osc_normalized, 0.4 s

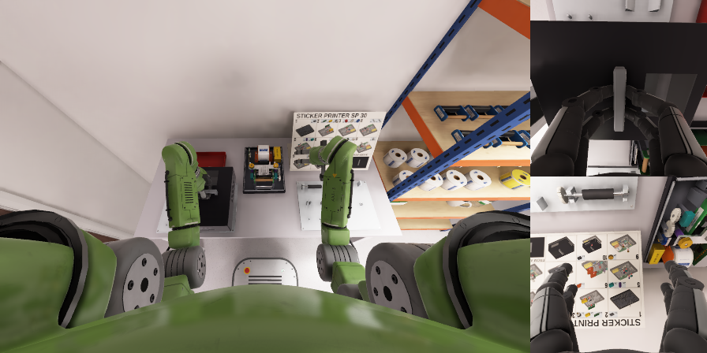R 542 -205 207, 55 0 -84, -1 100 0, 126, tips 18 -74 147, 18 74 147, -18 74 147, -18 -74 147. L 415 256 135, 0 0 -100, 100 0 0, 9, tips 18 13 146, 18 -12 146, -18 -11 146, -18 14 146. Base. Head 0 60. Camera 100 1 814, 50 0 -87, 0 -100 0

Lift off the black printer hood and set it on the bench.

[0.000, 0.000, 0.000, 0.000, 0.000, 0.000, -1.00, 0.000, 0.000, 0.000, 0.000, 0.000, 0.000, 0.000, 0.000, 0.000, 0.000, 0.000, 0.000, -0.008, -0.011, -0.036, 0.000, 0.000, 0.000, 1.00, 0.000, 0.000, 0.000, 0.000, 0.000, 0.000, 0.000, 0.000, 0.000, 0.000, 0.000, 0.000, 0.000, 0.000, 0.000, 0.000, 0.000]
